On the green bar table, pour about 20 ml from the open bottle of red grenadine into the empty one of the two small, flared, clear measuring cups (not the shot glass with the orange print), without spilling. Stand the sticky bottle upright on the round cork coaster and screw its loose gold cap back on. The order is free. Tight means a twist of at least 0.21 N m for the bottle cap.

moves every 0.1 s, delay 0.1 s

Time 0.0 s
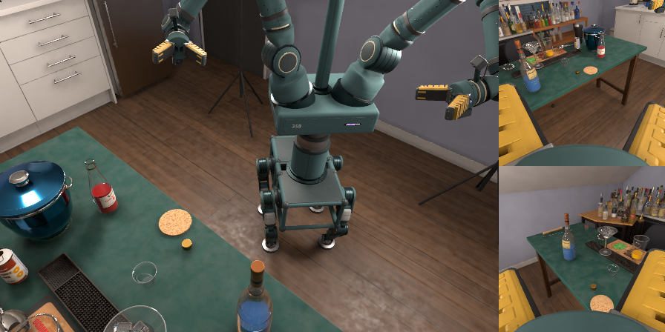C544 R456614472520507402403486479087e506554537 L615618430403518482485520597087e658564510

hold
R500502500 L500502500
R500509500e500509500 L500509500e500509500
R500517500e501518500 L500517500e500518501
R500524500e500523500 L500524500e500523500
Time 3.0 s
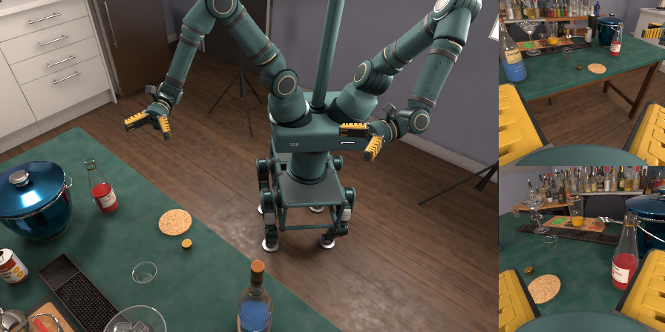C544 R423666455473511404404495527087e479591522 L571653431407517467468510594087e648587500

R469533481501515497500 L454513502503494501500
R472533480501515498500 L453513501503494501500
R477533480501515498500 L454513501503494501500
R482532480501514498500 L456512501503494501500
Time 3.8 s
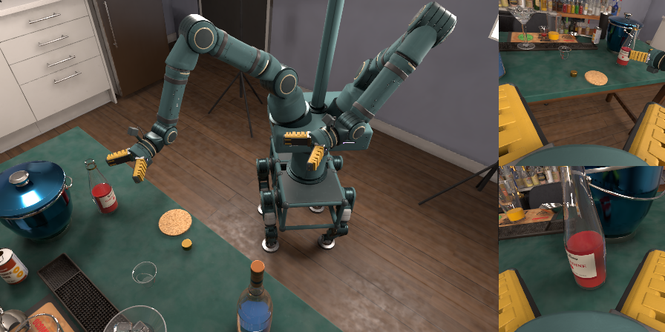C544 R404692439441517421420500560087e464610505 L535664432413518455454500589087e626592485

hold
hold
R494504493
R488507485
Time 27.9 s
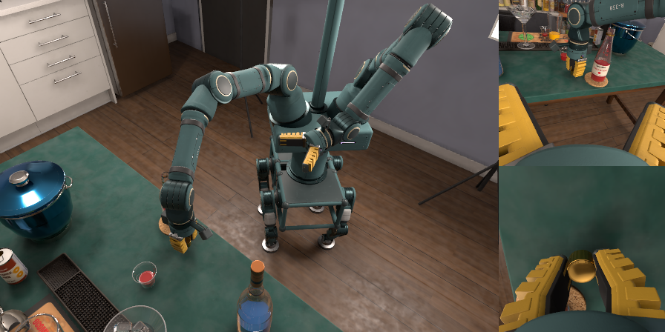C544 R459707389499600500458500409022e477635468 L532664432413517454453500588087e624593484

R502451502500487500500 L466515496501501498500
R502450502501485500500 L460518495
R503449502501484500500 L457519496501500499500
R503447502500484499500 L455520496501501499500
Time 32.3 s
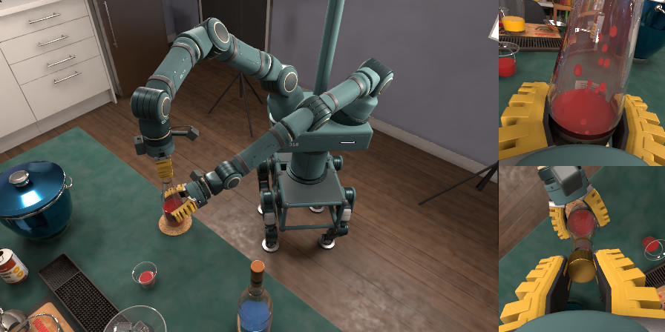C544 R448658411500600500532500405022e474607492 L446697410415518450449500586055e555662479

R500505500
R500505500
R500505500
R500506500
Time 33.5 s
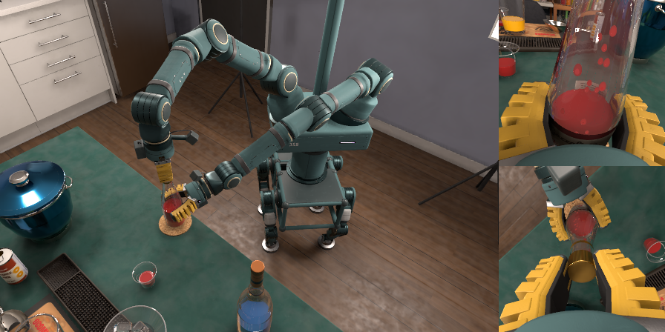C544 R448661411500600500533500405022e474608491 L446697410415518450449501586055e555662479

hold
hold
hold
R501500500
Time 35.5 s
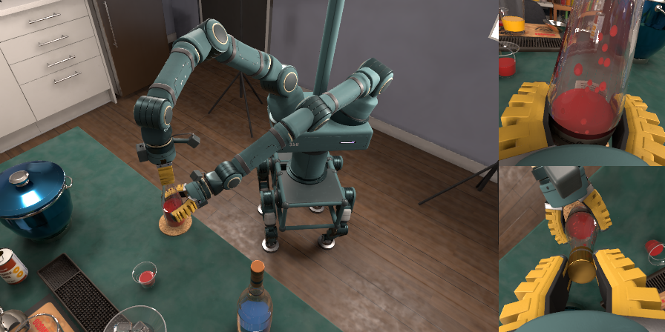C544 R448663411499600499533500405022e473608492 L446697410415518450449500586055e555662479

R499509500
hold
hold
R499507499501508500500
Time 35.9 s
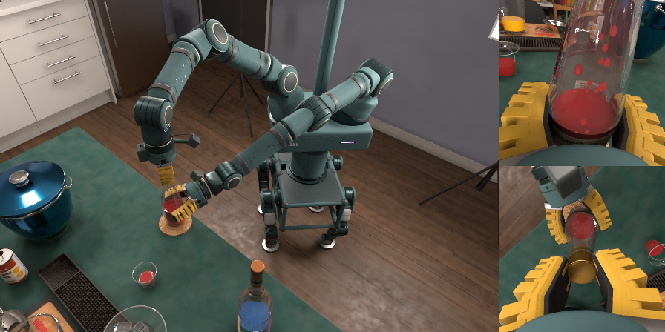C544 R448664411499600499533499405023e473608492 L446697410415518450449500586055e555662479

R499505499501525500500
R499504499501538499500
R499503500500544500500
R499503500500545500500
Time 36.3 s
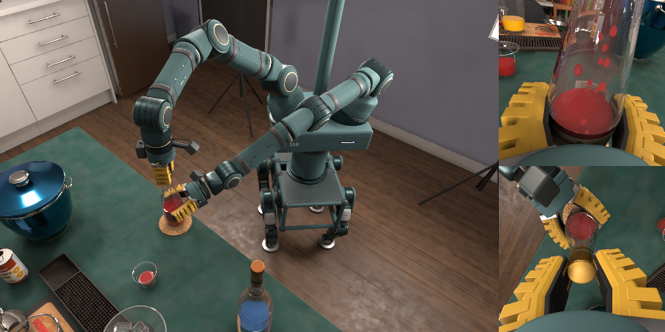C544 R448664411500600500495500400022e474608491 L446697410415518450449500586055e555662479

R500502500500546500500
R500502499500544500500
R500502500500544500500
R499503500500545500500
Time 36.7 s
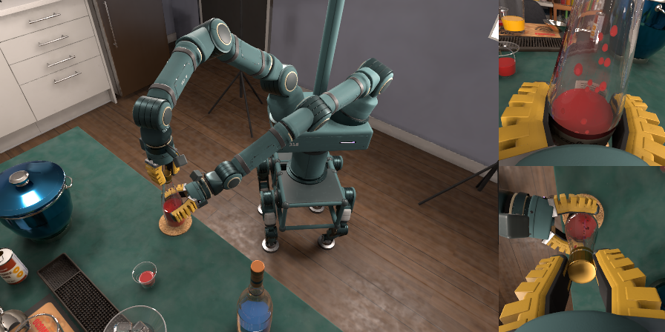C544 R448664411500600500436500423022e476607490 L446697410415518450449500586054e555662479

R499502500500545500500
R500502499500545500500
R500502499500544500500
R500502500500545500500
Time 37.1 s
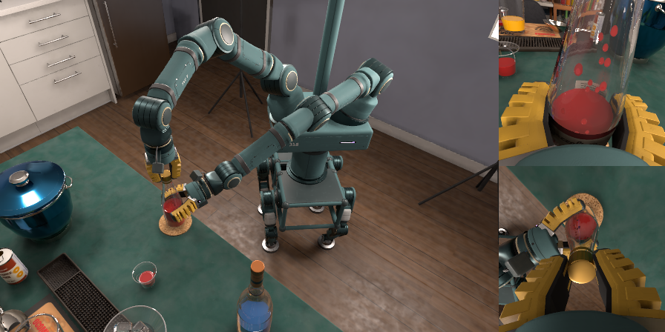C544 R448664411500600500403500477022e478606489 L446697410415518450449500586054e555662479

R499502500500544500500
R499502500500544500500
R500502499500545500500
R500502499500545500500
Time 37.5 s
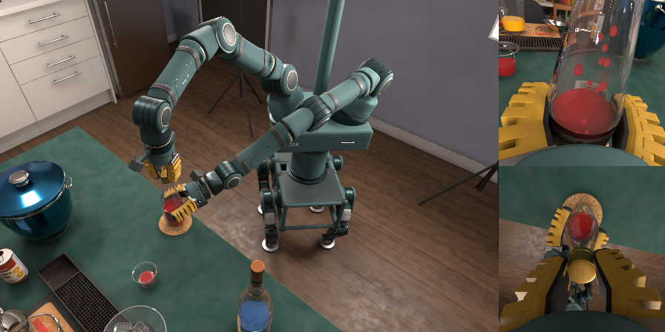C544 R448664411501600500408501540022e479605489 L446697410415518450449501586054e555662479

R500502500500544500500
R500502500500545500500
R500502500500544500500
R500502499501545500500
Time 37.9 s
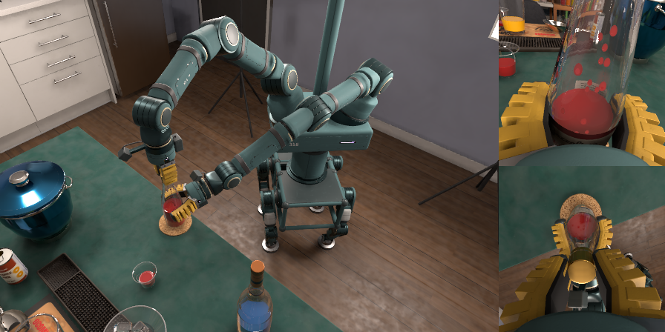C544 R448664411501600500450501586022e481604488 L446697410415518450449501586054e555662479

R499502499501545500500
R499502499500545500500
R500502500500545501500
R500502500500545501500
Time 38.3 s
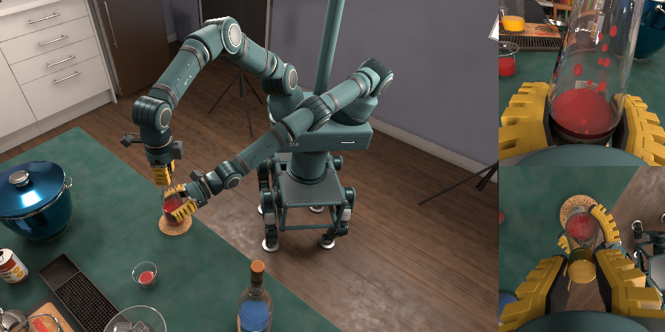C544 R448664411500600500512500599022e483603487 L446697410415518450449501586054e555662479

R500502500500544500500
R499502500500542500500
R499502500500539500500
R500502499500533500500
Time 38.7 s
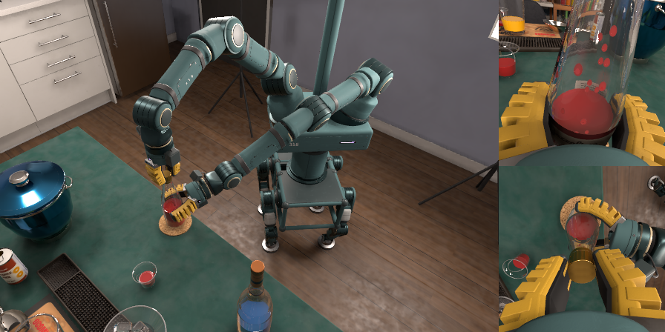C544 R448664411500600499568500574022e485602486 L446697410415518450449501586054e555662479

R500502500500525500500
R500502500500518500500
R499502499500511500500
R499502499500508500500
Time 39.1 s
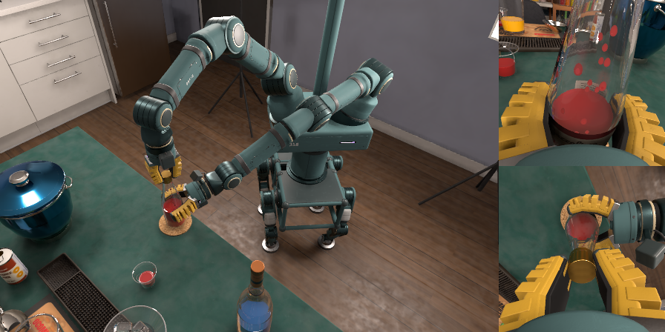C544 R448664411500600499587500549022e486602486 L446697410415517450450501586054e555662479

R500500500500498500500 L500500500500500500500
hold
hold
hold
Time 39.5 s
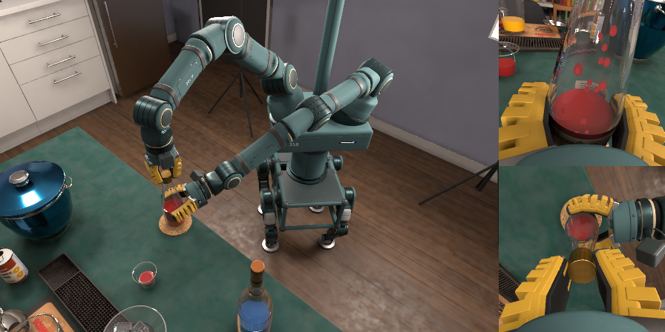C544 R448664411500600499587500549022e485602486 L446697410415517450449501586054e555662479

hold
R500500500500503500500
R500500500500506500500
R500500500500505500500
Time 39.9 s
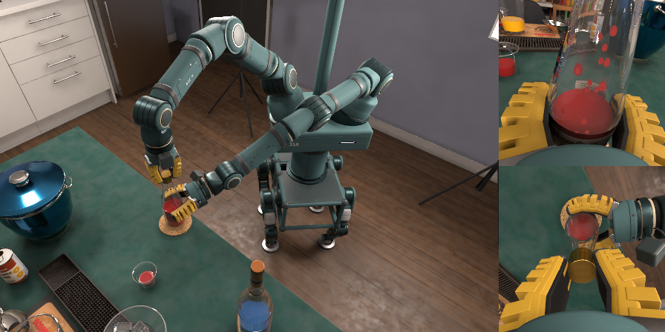C544 R448664411500600499588500547022e486602486 L446697410415518451450501587054e555662479

hold
hold
R500500500500501500538 L500500499500499500530
hold
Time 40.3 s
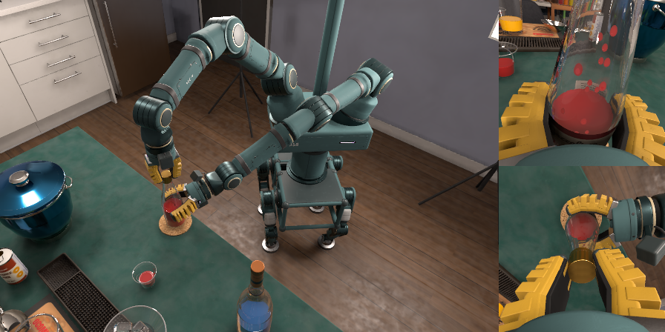C544 R448664411500600500589500545022e486602486 L446697411415518451450500587054e555662478

hold
hold
hold
hold
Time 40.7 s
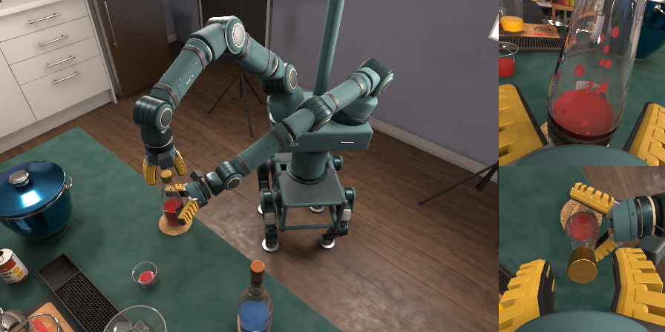C544 R448664411500600500590500544055e486602486 L446697410415518451450501587087e555662478

R500499500500500500503 L500500501
R500491500e496500504 L506499505
R501482501499500501504e494498508 L513497508
R504477507497499503500e498488518 L522494511
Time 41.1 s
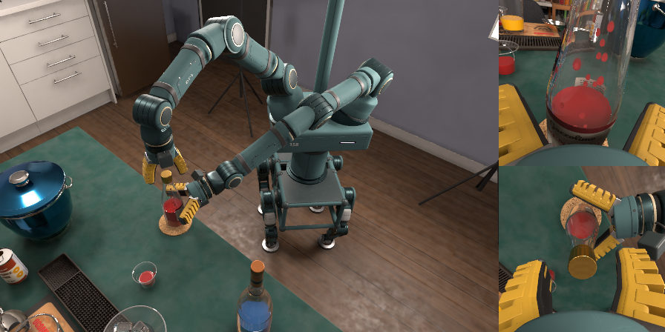C544 R448662411500600499590500544064e485602486 L448697412415518450450500586087e556659478

R509478513494497505505e503478528 L525494515500500499500
R513479519490495508500 L526490515502500496500e507450509
R515481524488494510506 L525487515505500492500e503449517
R517482526487493511500 L524482514507500488500e506449518
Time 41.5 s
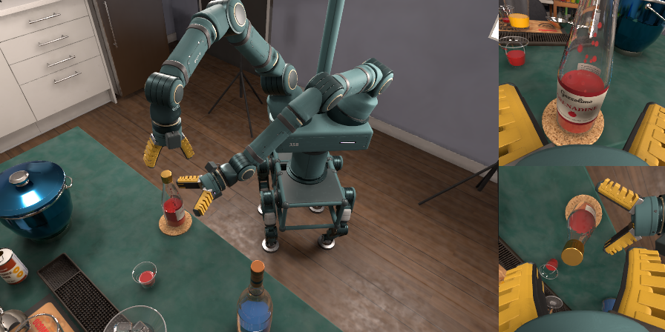C544 R452653417491599488587514548076e486594498 L458694417416522451450501586087e560641477

R518482526487493511506 L523481513509500486500e510454517
R518483525486493511500 L522481512509500485500e511458517
R517484525487494510503 L520482512508500486500e513466513
R514486521489495509500 L517485510507500488500e513474508
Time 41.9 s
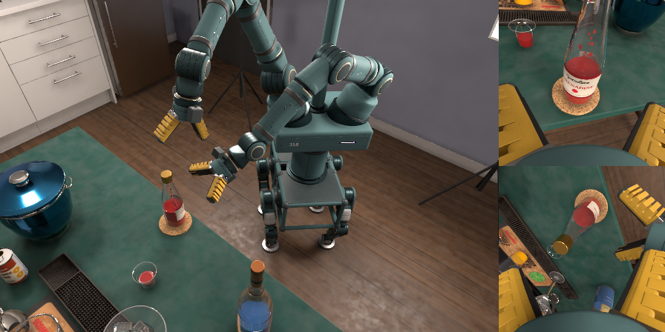C544 R459645428477592468578537551086e495581519 L468687423422543454450500587087e564621485

R511489515492496506500 L512490507505500492500e512483503
R505495508496497503500 L506495503503500495500
R501499503 L502498501501500498500
hold
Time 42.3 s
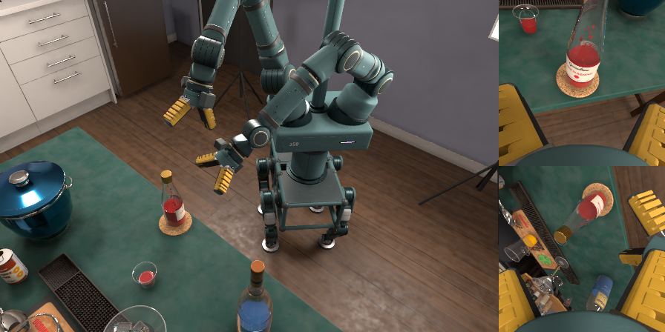C544 R463642434472586458572548551087e501577532 L473683425427553457450500586087e568613487

hold
hold
hold
hold
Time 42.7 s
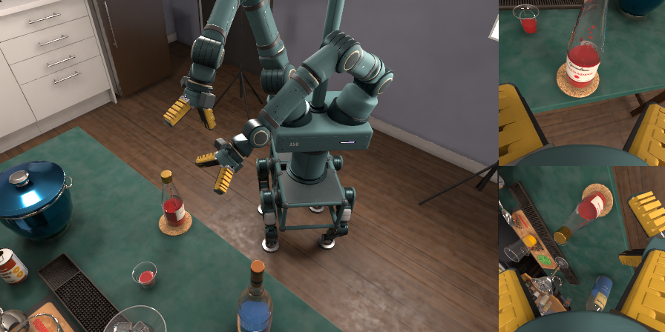C544 R463642434472586458572548551087e501577532 L473682425427553457450500587087e568613487

hold
hold
hold
hold
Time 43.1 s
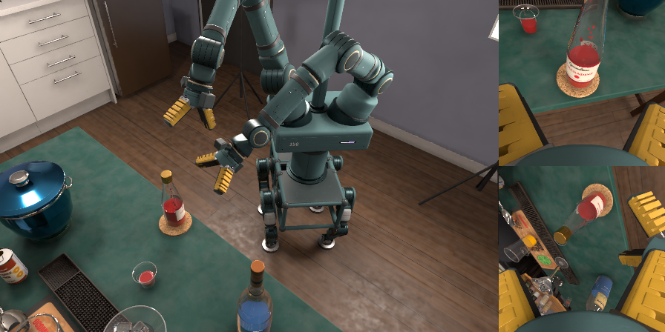C544 R463642434472586458572548551087e501577532 L473683425427553457450500587087e568613487

hold
hold
hold
hold
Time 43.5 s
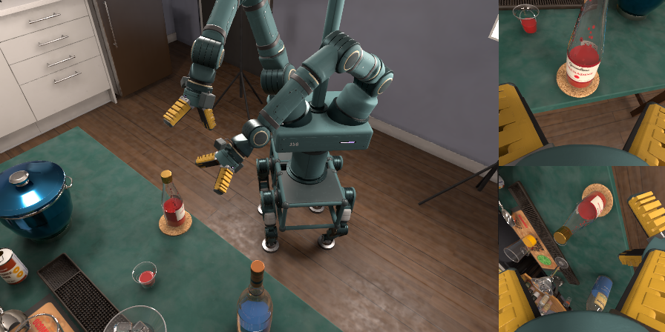C544 R463642434472586458572548551087e501577532 L473683425427553457450500587087e568613487

hold
hold
hold
hold
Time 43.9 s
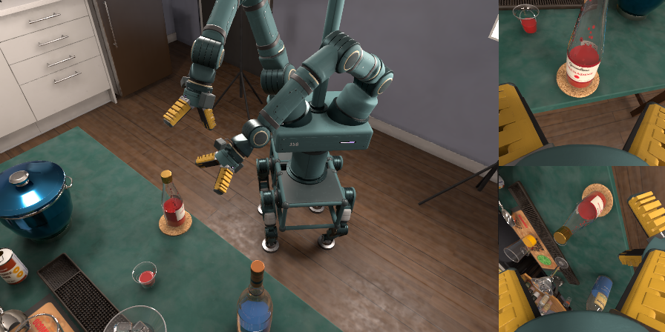C544 R463642434472586458572548551087e501577532 L473683425427553457450500587087e568613487

done
